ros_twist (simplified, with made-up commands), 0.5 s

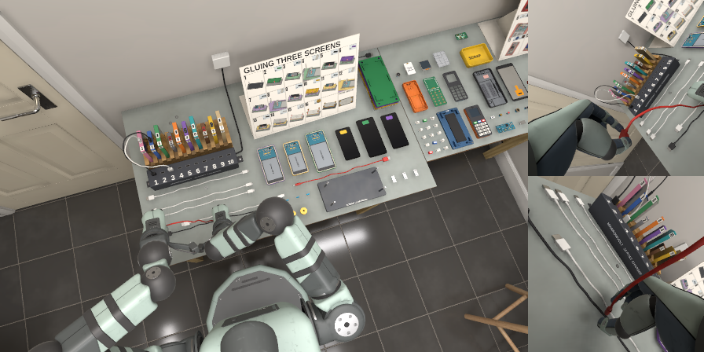R 438 24 27, 0 -9 -100, 100 0 0, 17, tips 13 19 105, 13 60 106, 5 36 63, -8 34 56. L 414 171 302, 0 14 -99, -100 0 0, 6, tips 13 -26 104, 13 -50 105, 6 -38 53, -9 -36 47. Base. Camera 230 -40 1253, 25 -9 -96, -28 -96 2

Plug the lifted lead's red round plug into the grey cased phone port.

right_twist: {linear: {x: 0.000, y: 0.000, z: 0.000}, angular: {x: 0.00, y: 0.00, z: 0.00}}
right_gripper: {position: 0.012}
right_thumb: {thumb_x: 0.000, thumb_y: 0.001, thumb_z: 0.000}
right_index: {index_x: 0.000, index_y: -0.001, index_z: 0.000}
right_middle: {middle_x: 0.000, middle_y: 0.000, middle_z: 0.002}
right_ring: {ring_x: 0.000, ring_y: -0.001, ring_z: -0.001}
left_twist: {linear: {x: 0.000, y: 0.000, z: 0.000}, angular: {x: 0.00, y: 0.00, z: 0.00}}
left_gripper: {position: 0.000}
left_thumb: {thumb_x: 0.000, thumb_y: 0.000, thumb_z: 0.000}
left_index: {index_x: 0.000, index_y: 0.000, index_z: 0.000}
left_middle: {middle_x: 0.000, middle_y: 0.000, middle_z: 0.000}
left_ring: {ring_x: 0.000, ring_y: 0.000, ring_z: 0.000}
cmd_vel: {linear: {x: 0.000, y: 0.000}, angular: {z: 0.000}}
